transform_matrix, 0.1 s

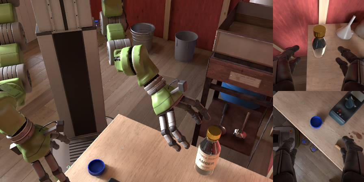R 636 -54 67, 2 40 -92, 100 -1 2, 126, tips 18 -74 147, 18 74 147, -18 74 147, -18 -74 147. L 660 309 124, 61 49 -62, 62 -78 -1, 105, tips 18 60 147, 18 -61 146, -18 -61 146, -18 60 147. Camera 1085 40 663, -75 19 -64, 25 97 0
right matrix: 0.000 1.000 0.019 0.636 0.918 -0.008 0.397 -0.054 0.397 0.018 -0.917 0.067; gripper: 0.126; thumb: 0.018 -0.074 0.147; index: 0.018 0.074 0.147; middle: -0.018 0.074 0.147; ring: -0.018 -0.074 0.147
left matrix: 0.488 0.620 0.615 0.660 0.380 -0.785 0.490 0.309 0.786 -0.006 -0.618 0.124; gripper: 0.105; thumb: 0.018 0.060 0.147; index: 0.018 -0.061 0.146; middle: -0.018 -0.061 0.146; ring: -0.018 0.060 0.147

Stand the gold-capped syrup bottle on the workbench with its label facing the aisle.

right matrix: 0.000 1.000 0.020 0.636 0.918 -0.008 0.397 -0.054 0.397 0.018 -0.917 0.067
left matrix: 0.485 0.618 0.619 0.679 0.378 -0.786 0.489 0.325 0.789 -0.004 -0.615 0.105; gripper: 0.080; thumb: 0.018 0.045 0.148; index: 0.018 -0.039 0.147; middle: -0.018 -0.039 0.147; ring: -0.018 0.038 0.148
